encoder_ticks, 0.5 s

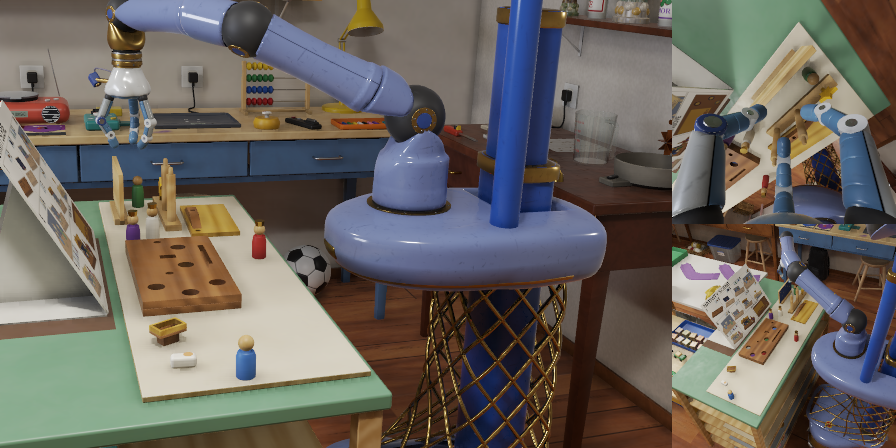R joints 4 62 -70 62 56 88 107, 546 -323 167, 0 0 -100, -98 -22 0, 45, tips 0 -31 147, 26 15 147, -27 15 147. Torso joints 507. Base. Camera 693 1415 521, -31 -90 -29, -95 31 4
2098,2756,1250,2750,2689,3046,3265,45,0,-31,147,26,15,147,-27,15,147,507,0,0,2048

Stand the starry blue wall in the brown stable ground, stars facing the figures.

2119,2802,1261,2690,2718,3043,3444,46,0,-31,147,27,15,147,-27,15,147,507,0,0,2048
